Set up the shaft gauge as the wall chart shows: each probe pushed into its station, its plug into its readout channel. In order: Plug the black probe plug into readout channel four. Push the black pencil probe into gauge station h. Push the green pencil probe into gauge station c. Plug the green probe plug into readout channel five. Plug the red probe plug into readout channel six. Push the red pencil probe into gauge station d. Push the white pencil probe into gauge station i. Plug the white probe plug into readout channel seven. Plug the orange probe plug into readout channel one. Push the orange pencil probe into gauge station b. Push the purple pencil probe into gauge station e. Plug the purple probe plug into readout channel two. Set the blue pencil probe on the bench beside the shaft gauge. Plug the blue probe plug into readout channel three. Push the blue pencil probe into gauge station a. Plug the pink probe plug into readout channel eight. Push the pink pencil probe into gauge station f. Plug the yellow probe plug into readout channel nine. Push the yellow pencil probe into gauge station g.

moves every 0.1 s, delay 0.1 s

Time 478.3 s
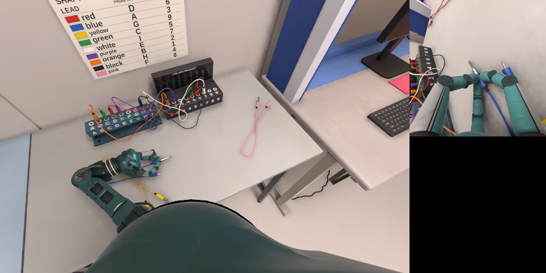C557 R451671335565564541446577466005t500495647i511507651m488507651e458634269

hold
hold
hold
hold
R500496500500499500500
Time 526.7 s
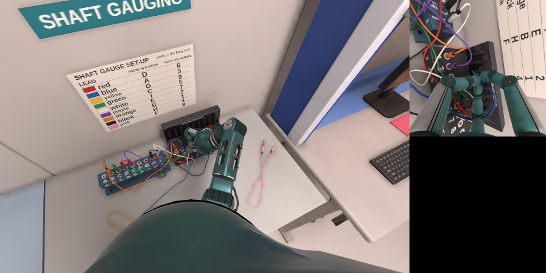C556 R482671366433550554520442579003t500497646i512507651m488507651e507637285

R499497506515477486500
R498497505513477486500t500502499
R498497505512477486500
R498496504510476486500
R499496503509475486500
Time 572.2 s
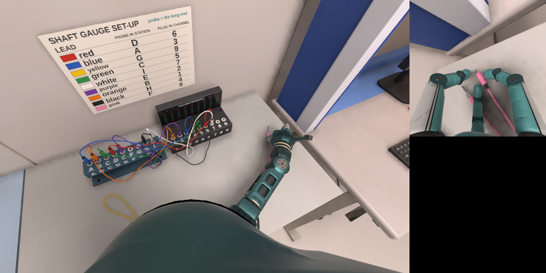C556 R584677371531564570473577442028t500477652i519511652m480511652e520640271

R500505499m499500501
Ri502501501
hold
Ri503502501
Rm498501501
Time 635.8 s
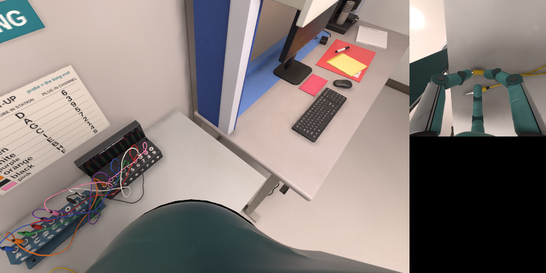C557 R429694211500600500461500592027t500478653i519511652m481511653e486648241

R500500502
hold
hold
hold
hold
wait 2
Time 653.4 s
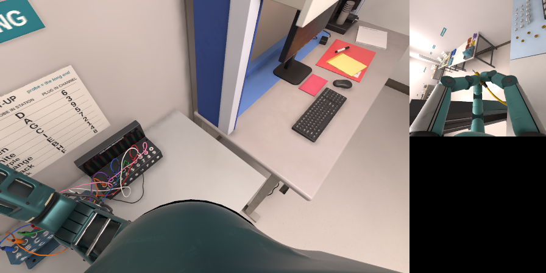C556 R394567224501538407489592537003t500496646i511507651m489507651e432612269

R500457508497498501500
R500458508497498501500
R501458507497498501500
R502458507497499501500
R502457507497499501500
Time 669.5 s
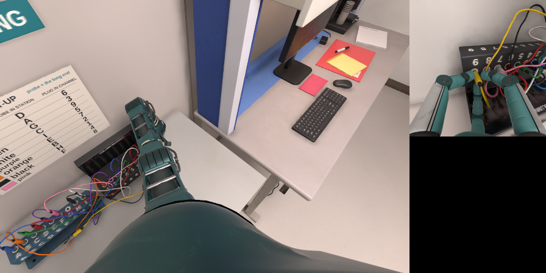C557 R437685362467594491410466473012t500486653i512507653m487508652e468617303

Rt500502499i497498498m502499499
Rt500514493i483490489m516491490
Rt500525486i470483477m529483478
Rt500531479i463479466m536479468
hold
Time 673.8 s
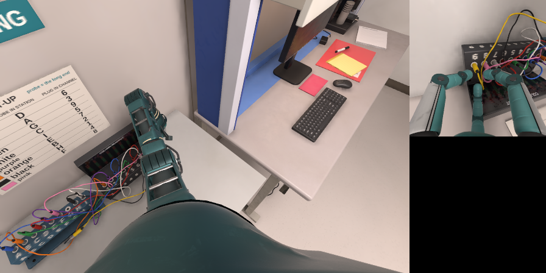C556 R439676363467594490410466473025t500479652i518511652m482510652e470618303

hold
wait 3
R499490499500498500500t500495500i503502500m496502500
R497481496501495500500
R493479492502490499500
R490482487502486499500
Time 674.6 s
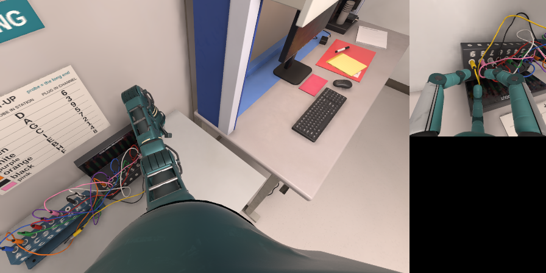C557 R438670361469594489412467465033t500475652i521512652m479512652e469619302

R487485483502483499500
R487488480503482498500
R488491478503481498500
R488493475503481498500
R488496472503481498500
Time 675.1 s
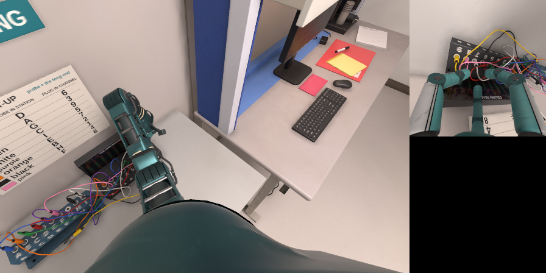C557 R432663350476596485428473436033t500475652i521512652m478512652e465625294

R487499469503481499500
R487502466503481499500
R487503465502481499500
R488503465502481500500
R489502466503481500500
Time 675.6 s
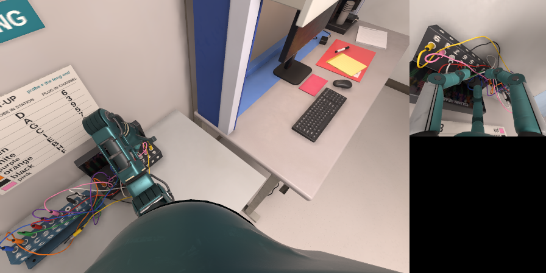C556 R425664331484597484455478413033t500475652i521512652m478513652e465633280

R489502467504481499500
R489501467503481499500
R489502467503481500500
R489503467503481500500
R488504466503481500500
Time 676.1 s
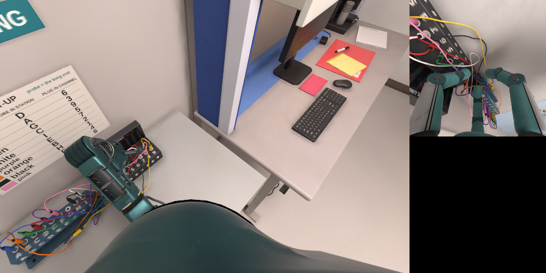C556 R419665313491599486489485402033t500475652i521512652m478513652e467639268

R487506466502481500500
R488508469502481500500
R488510473502481500500
R489512479503481500500
R489513486504482500500
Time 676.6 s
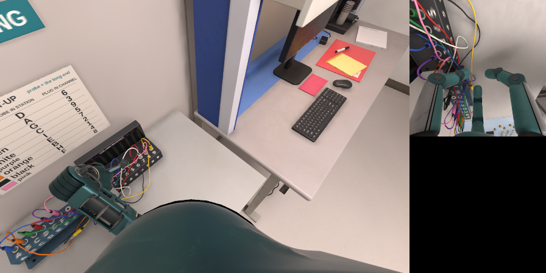C556 R413670298496599489525491404033t500475652i521512652m478513652e470643258

R489514493504482500500
R489515498504482499500
R491515502505484499500
R492515503505486500500
R493516503504489500500
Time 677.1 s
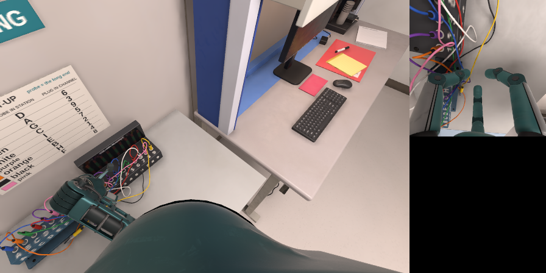C557 R408678297500600497554498416033t500475652i521512652m478513652e472644256

R495515502503492500500
R498513501
R500510500
hold
R500501500
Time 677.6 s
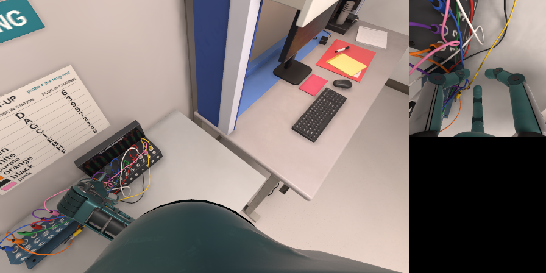C556 R406684297500600500560500420033t500475652i521512652m478513652e473644255

hold
R500500500500499500500
hold
hold
hold
R501506500503501504500
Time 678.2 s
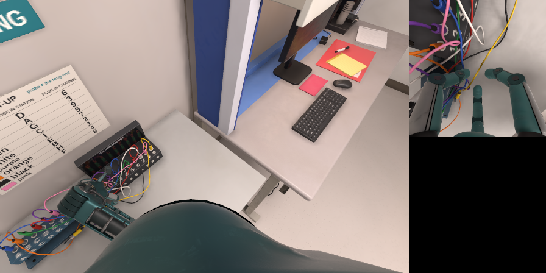C556 R406684297500600500560500420033t500475652i521512652m478513652e473644255

R503513500507501507500
R504515499508500508500
R504514499508500508500
R503515499505500506500
R501516499
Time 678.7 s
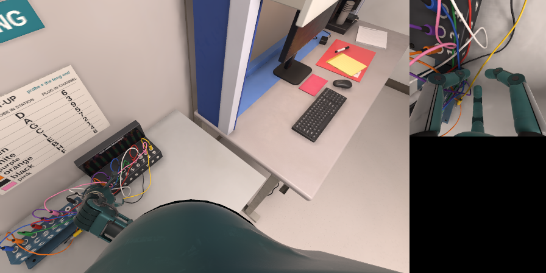C556 R407691297487598512559517421033t500474652i521512652m478513652e484647249

R500513500
R499509500
hold
hold
hold
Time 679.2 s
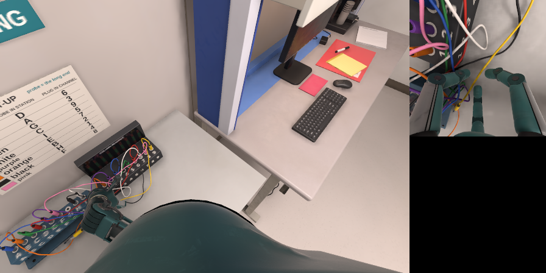C556 R407696297487598512558517421033t500474652i521512652m478513652e485647249

hold
Rt500502500i498499500m502499500
Rt500504500i497498500m504498500
Ri497498500
Rt500504500i496498500m504498500
Rt500504500i496498500m504498500
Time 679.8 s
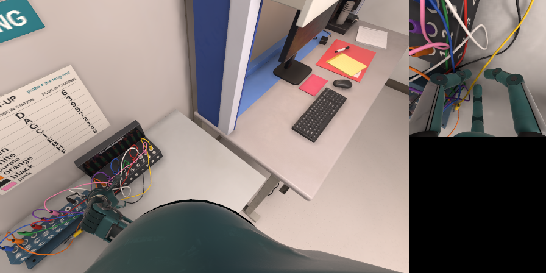C556 R407695297487598512558517421026t500478652i519511652m482511652e485647249

Rt500504500i496498500m504498500
Rt500504500i496498500m504498500
Rt500504500i496498500m504498500
Rt500504500i496498500m504498500
Rt500504500i496498500m504498500
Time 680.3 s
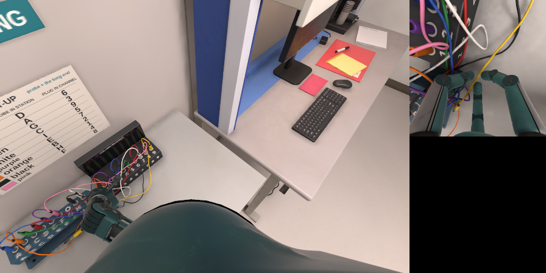C556 R407695297487598512558517421013t500485652i513508652m487507652e485647249

Rt500504500i496498500m504497500
Rt500504500i496498500m504497500
Rt500504500i496498500m505497500
Rt500504500i496498500m505497500
Rt500504501i496497500
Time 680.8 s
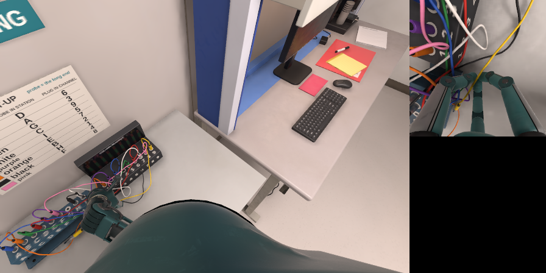C556 R407695297487598512558517421001t500491652i508505653m493504653e485647249

Rt500505500i495497499m506496499
Rt500506499i494496499
Rt500508499i493496499
Rt500509496i490494494m511493493
Rt500517490i479488485m522487485
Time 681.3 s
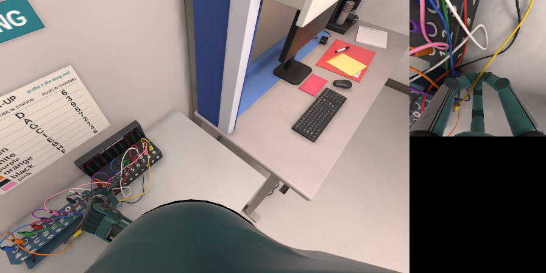C556 R407695297487598512558517421000t500493655i507504655m493504655e485647249

Rt500525484i470483476m531482476
Rt500526484i469482475m532481474
R502500499t500526484
R504500495500500499500
R507500491499500499500
R510500487498500499500
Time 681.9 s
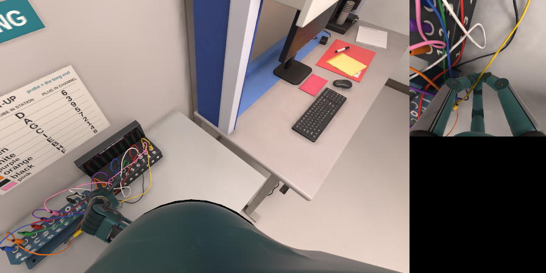C557 R409695295488599511559516421000t500494654i506503654m495503655e486648248

R513500483498500498500
R514501480498500497500
R516501477498500497500
R517501476498500498500
R518503476497500498500
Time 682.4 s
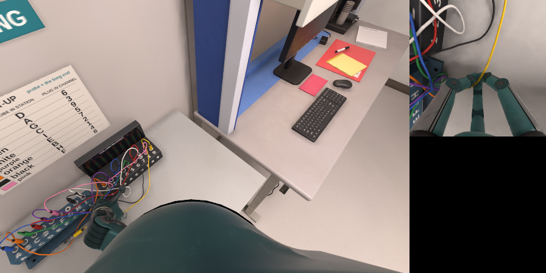C556 R417696284492599508559511420000t500494654i506503654m495503655e494648244

R517504477497500497500
R517504477497500497500
R516505477497500497500
R516506478
R515507480498500498500
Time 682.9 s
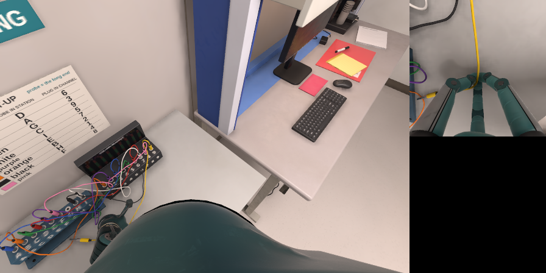C556 R425698272496600504560505420000t500494654i506503654m495503655e501648242

R513507482498500498500
R511507484498500498500
R509507487498500498500
R507506490
R505504493499500499500
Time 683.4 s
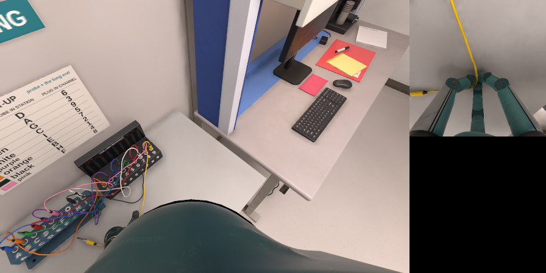C556 R432702263499600501560501420000t500494654i506503654m495503655e509648242

R503502496
R502501497
hold
hold
hold
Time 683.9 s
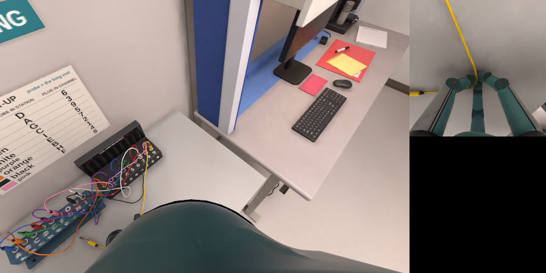C556 R433703262500600500559501420000t500494654i506503654m495503655e509647242

hold
Rt500523486i473484478m529483477
Rt500506493i489494489m512493489
Rt500486498i511507497m489506497
Rt500480499i521512499m479512498
Rt500481500
Rt500487500
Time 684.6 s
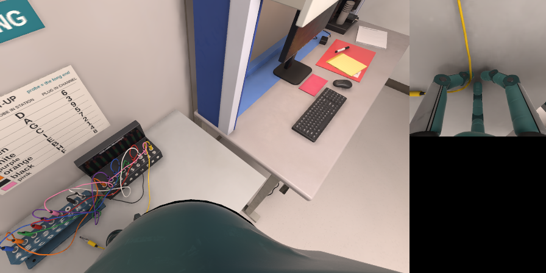C556 R433703262500600500559500420033t500476652i522513652m479512652e509647242

hold
hold
hold
hold
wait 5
R500499500
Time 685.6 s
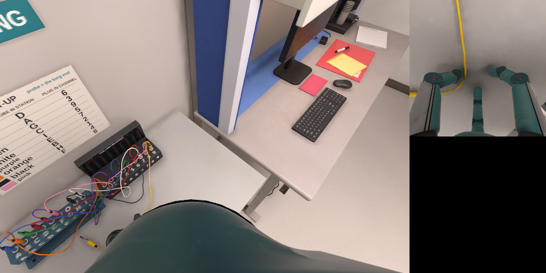C556 R433703262500600500559500420045t500469652i527515653m474515652e509647242

hold
hold
R500499500
R500497500
R500494500
R500488500
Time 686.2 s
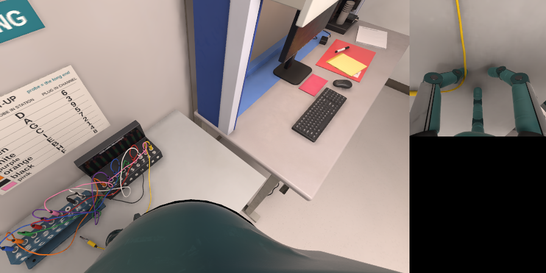C556 R433701262500600500559500420045t500469652i527515653m474515652e509647242

R500483500
R500480500
R500480500
R500482500
R500487500
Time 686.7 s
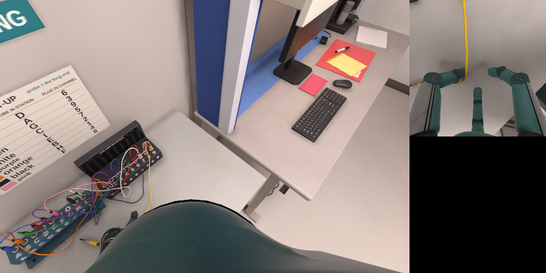C556 R433692262500600500560501420045t500469652i527515653m474515652e508648242

R499492500
hold
R500499500
hold
hold
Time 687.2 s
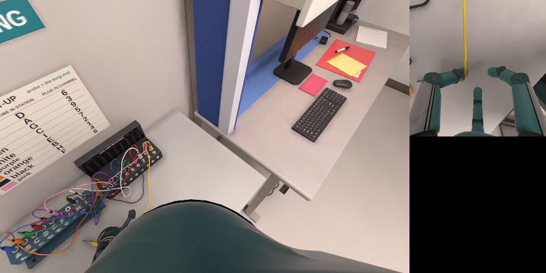C556 R433689262500600500560501420045t500469652i527515653m474515652e507648242

hold
hold
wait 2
R490499508497503500500
R481498514493507501500
R482500510489513501500
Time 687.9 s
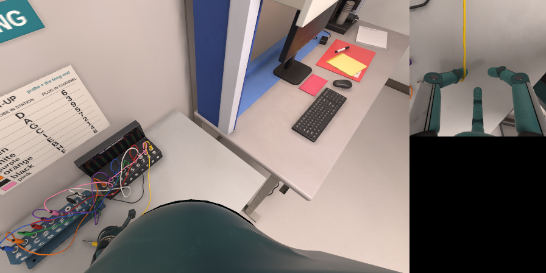C556 R430689264499600497557498418045t500469652i527515653m474515652e501648242

R488504502485518501500
R492505497482522501500
R495504494480524501500
R495502494480525501500
R494501494481525501500
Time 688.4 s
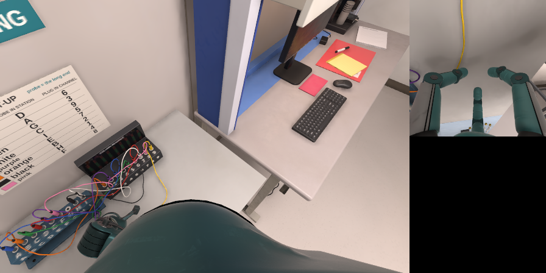C556 R424690263491594467523470407045t500469652i527515653m474515652e493648244

R493500495481525500500
R493499496480525499500
R493498497480526498500
R494498497481525497500
R494497497481525497500
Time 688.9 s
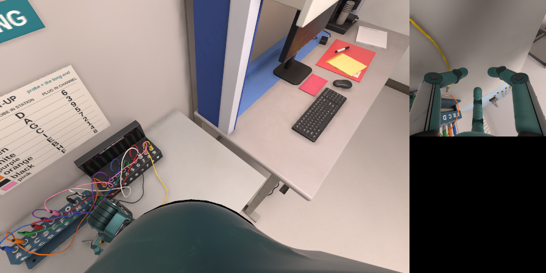C557 R420690260470577445480438424045t500469652i527515653m474515652e490648247

R493497498481525497500
R493498498481525496500
R493498498480524495500
R494499498479524494500
R494500497479524494500
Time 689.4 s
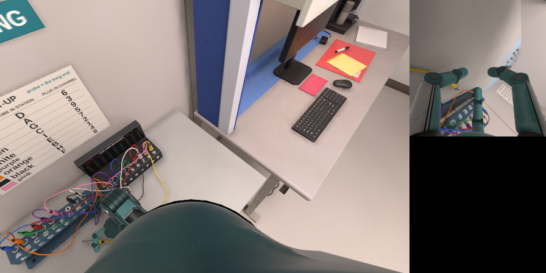C556 R416688258447559439448420469045t500469652i527515653m474515652e490648249

R494500496479523494500
R494500496479522494500
R494501497479522493500
R494501497479523493500
R494501498478523492500
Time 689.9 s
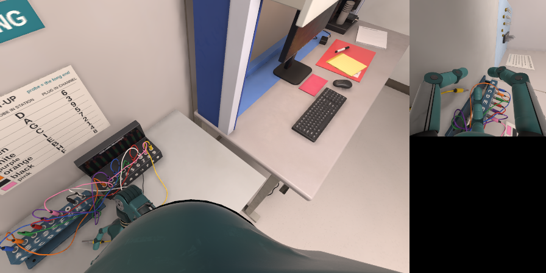C556 R412687256427543447437427526045t500469652i527515653m474515652e492648247

R494501498478522492500
R495500499478522492500
R495499501478522492500
R496499503478521492500
R496499504478521492500
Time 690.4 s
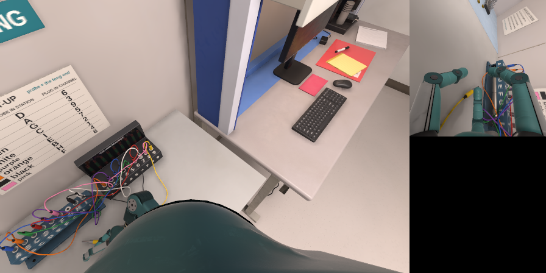C556 R408687257414537464450458576045t500469652i527515653m474515652e495648245

R496498505477521492500
R497498505477520492500
R497498505477520492500
R497498506476520491500
R497499507476519491500
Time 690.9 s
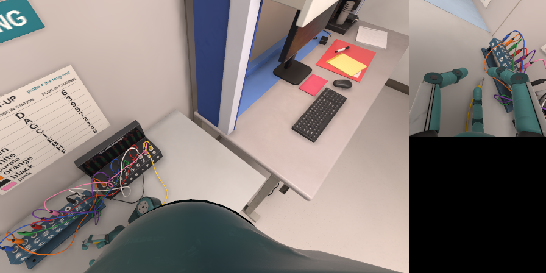C556 R406686260410540482482503598045t500469652i527515653m474515652e499648241

R497500508476519492500
R498501508476519492500
R498501509475519492500
R497501509476519493500
R498503509476519493500
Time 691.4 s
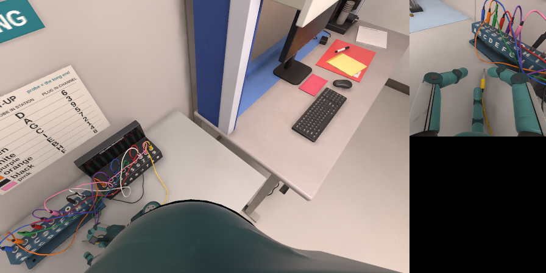C556 R405687265413549493520547586045t500469652i527515653m474515652e502648238

R498504509475519493500
R498504509475519493500
R499506509475519493500
R500507509476518494500
R501507508478516495500
